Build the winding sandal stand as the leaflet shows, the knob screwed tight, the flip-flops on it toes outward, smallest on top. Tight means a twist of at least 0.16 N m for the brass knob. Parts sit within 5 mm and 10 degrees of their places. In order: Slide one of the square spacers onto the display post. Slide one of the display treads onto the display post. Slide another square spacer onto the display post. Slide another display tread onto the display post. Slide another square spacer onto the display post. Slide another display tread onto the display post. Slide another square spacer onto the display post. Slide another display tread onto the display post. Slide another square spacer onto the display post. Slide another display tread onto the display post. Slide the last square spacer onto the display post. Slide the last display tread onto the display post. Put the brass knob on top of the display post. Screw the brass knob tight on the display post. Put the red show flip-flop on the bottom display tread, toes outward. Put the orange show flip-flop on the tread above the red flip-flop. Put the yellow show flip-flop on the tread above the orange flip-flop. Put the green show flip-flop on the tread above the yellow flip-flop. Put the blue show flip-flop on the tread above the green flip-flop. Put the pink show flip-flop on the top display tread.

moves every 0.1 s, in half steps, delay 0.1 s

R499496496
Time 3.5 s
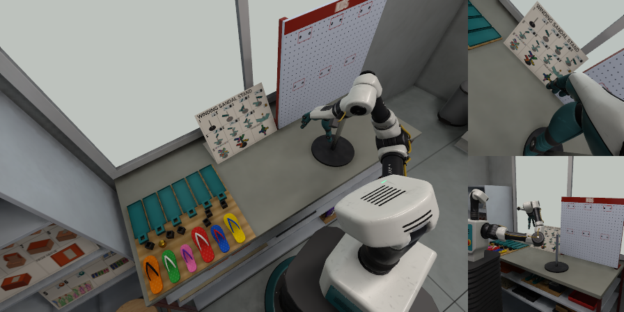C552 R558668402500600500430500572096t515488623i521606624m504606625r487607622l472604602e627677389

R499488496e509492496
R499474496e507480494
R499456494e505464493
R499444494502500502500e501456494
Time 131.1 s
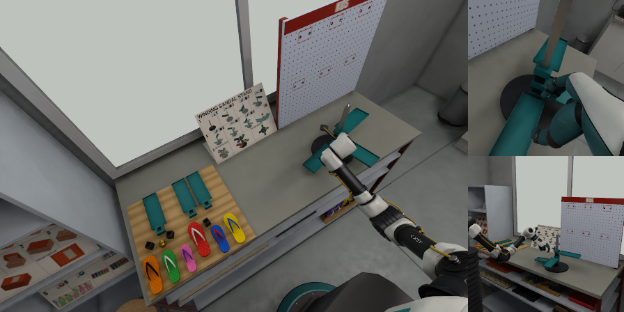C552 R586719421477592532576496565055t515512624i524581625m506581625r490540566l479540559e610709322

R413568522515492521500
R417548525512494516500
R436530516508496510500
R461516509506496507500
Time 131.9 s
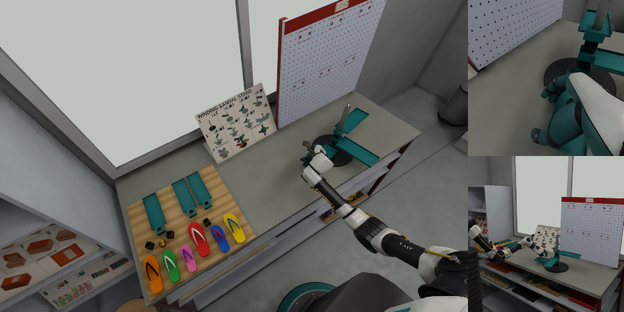C552 R563736426460582541572500570054t515512624i524581625m506581625r490540566l479540559e597714316

hold
hold
R502496500
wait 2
R500496498
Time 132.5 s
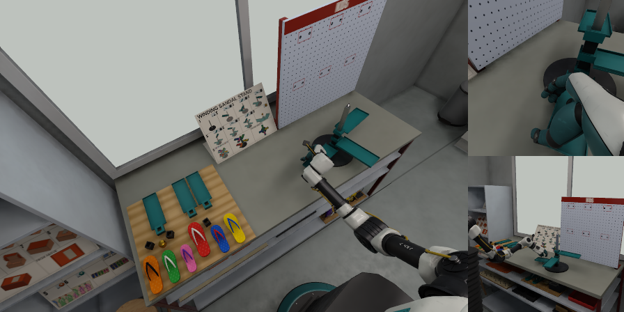C552 R563736426460582541572500570054t515512624i524581625m506581625r490540566l479540559e597713316

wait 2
B501501505
B502503515
B503505526
B504507536
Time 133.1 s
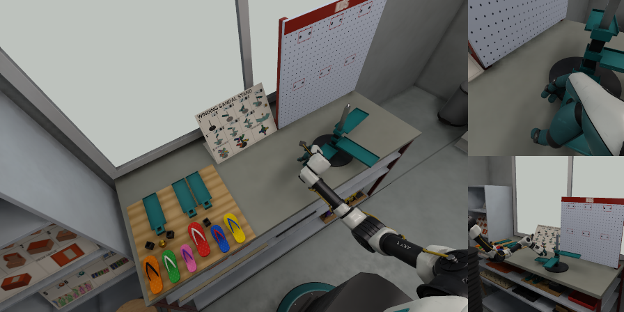C552 R557736426458582539569501572054t515512624i524581625m506581625r490540566l479540559e594713317

B505508546
B506510555
B507512562
B508513568
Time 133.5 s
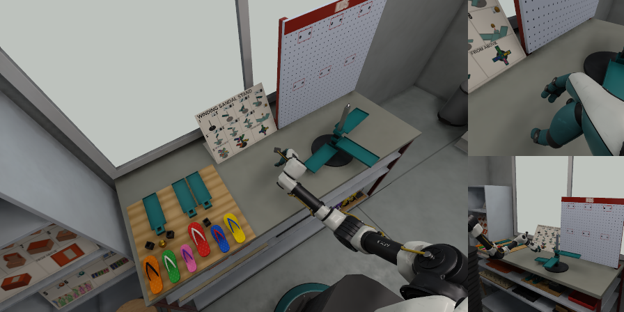C552 R518736419452582532556501583054t515512624i524581625m506581625r490540566l479540559e573713317

B508513573
B509514576
B509515579
B509515579
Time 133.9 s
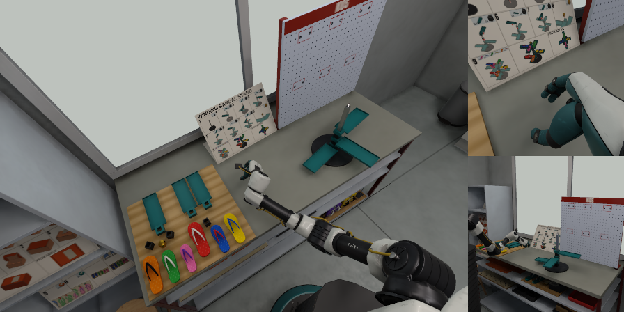C552 R477736403447582522538500592054t515512624i524581625m506581625r490540566l479540559e554713315

B508514578
B508514573
B508513569
B507512564
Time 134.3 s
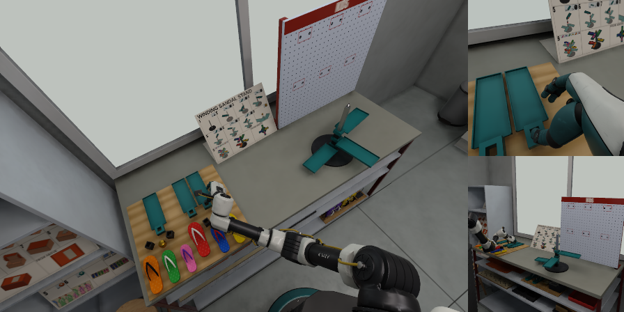C552 R434736374443582509516500599054t515512624i524581625m506581625r490540566l479540559e529713307

B506511557
B506509548
B505507540
B503505530
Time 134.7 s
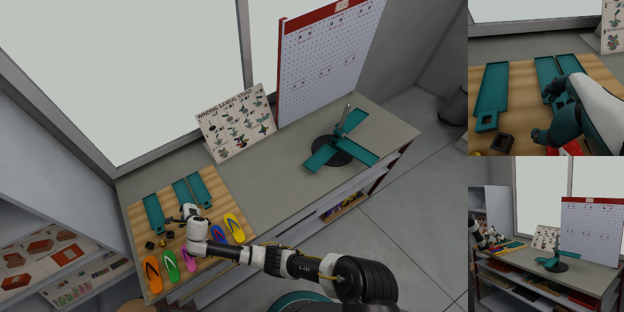C552 R408736347443582499499500600054t515512624i524581625m506581625r490540566l479540559e512713297

B502503519
hold
hold
hold
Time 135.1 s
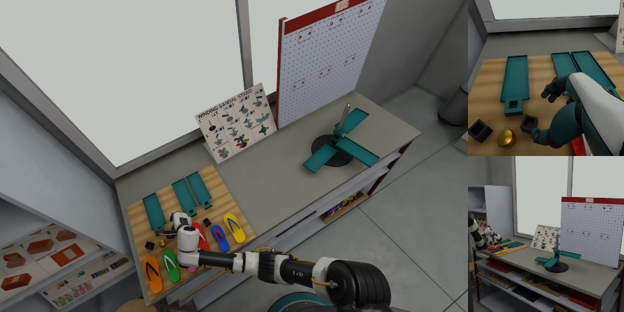C552 R401736340443582497495500600054t515512624i524581625m506581625r490540566l479540559e506713292

hold
hold
R491508488t500505500i500495500m500496500
R481522480500498500500
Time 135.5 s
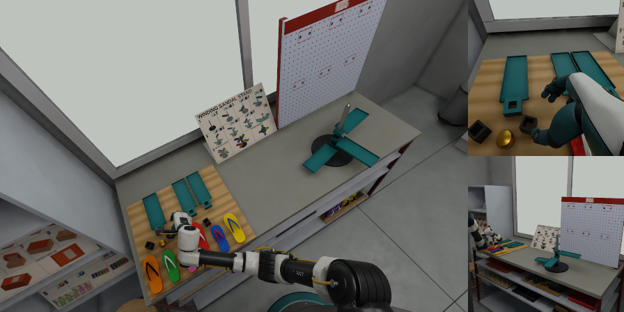C552 R401737339443582497495500600053t515513624i524580625m506581625r490540566l479540559e506713292

R476534477t500501500i500499500m500499500
R478538482500498502500t501509499i499496499m500496499r500500499l500500499
R486534491t500502500i500499500m500498500r500500501l500499500
R491524498t501509499i500495500m500496500r500500499l500500499
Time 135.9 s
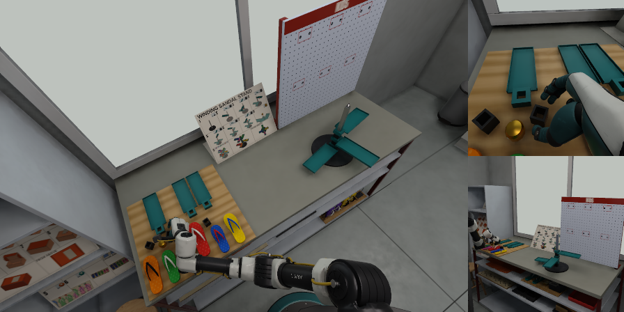C552 R396745336443582496493500600042t515519624i523576625m506577624r490540566l478539559e503712288

R496512499t500498501i500501501m500500501r500500501l501500501
Ri500501500
hold
Rt500498500
hold
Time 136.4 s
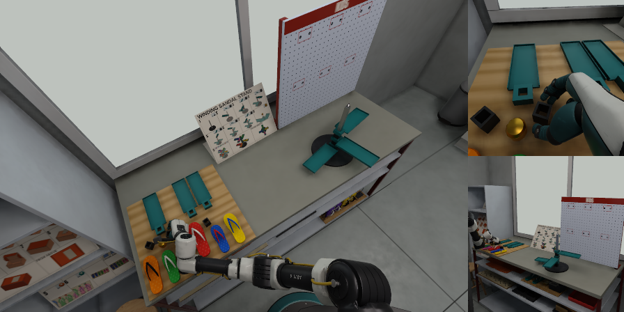C552 R395748336442582496493500600043t515518625i524576625m506576625r490540567l479539560e502712288

hold
Rt500506500i500495500m500495500
hold
Ri500495500m500495500
Rt500505500i500495500m500495500
Rt500505500i500495500m500495500
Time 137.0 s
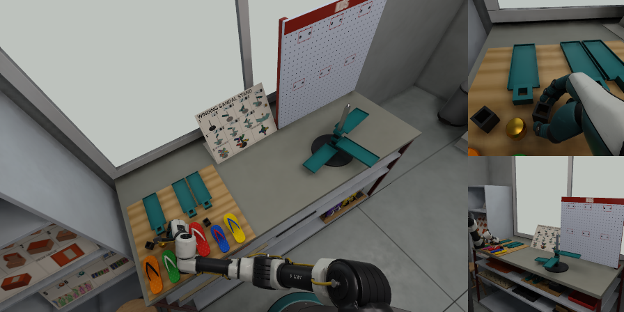C552 R395748336443582496493500600032t515523625i524571625m506571625r490540567l479539560e502712288

Rt500505500i500495500m500495500
Rt500505500i500495500m500495500
Rt500504499i500499500m500498499r500500499
Rt501511497i499496499m500496498r500500497l500500498
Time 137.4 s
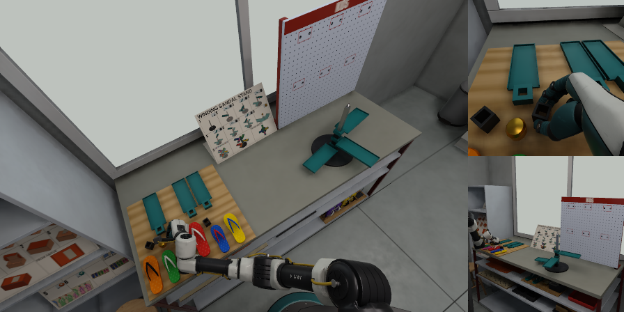C552 R395747336442582496493500600025t515526625i524566626m506566626r490540567l479539560e502712288

Rt501517495i499493498m500493497
Rt501518495m500492497r500500497l500500497
Rt501518495i499490497m500491497r500500497
Rr500500497l501500497
